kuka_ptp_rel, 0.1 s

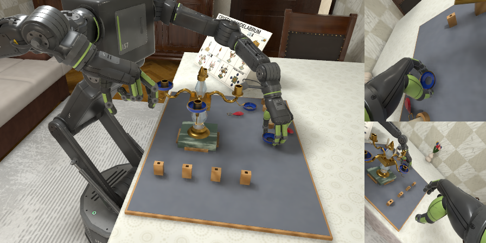R joints 72 102 -55 119 118 -58 -22, 373 -362 299, 14 11 -98, 77 61 17, 70, tips 15 4 124, 24 89 125, 6 89 125, -10 40 66, -21 39 60. L joints 71 24 -85 65 75 -43 0, 618 69 32, -1 0 -100, -75 66 1, 50, tips 15 -14 124, 24 -80 125, 6 -78 125, -10 -42 57, -22 -41 51. Torso joints 391. Base. Camera 739 -794 616, -41 74 -54, 87 49 1

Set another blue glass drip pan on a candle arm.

R: GRIP(70.1)
L: PTP_REL {A1 0.37, A2 0.23, A3 0.13, A4 0.59, A5 -0.07, A6 -0.49, A7 0.39}
L: GRIP(35.0)
